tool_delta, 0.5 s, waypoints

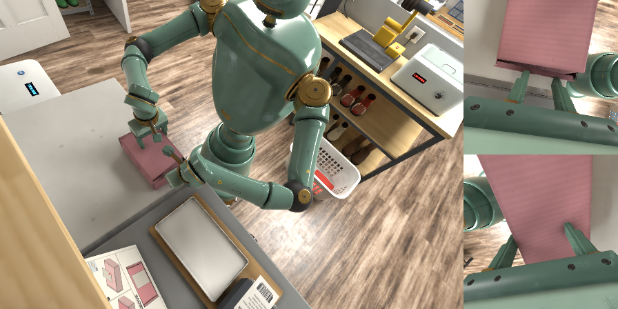R -130 687 434, 5 100 5, -73 7 -68, 80. L -40 709 320, -32 89 34, 74 1 67, 40. Base. Camera 785, 19 85 50, 98 -22 0

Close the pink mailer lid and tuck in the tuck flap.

R500499518508500500495 L496500507499499500501 B500500500
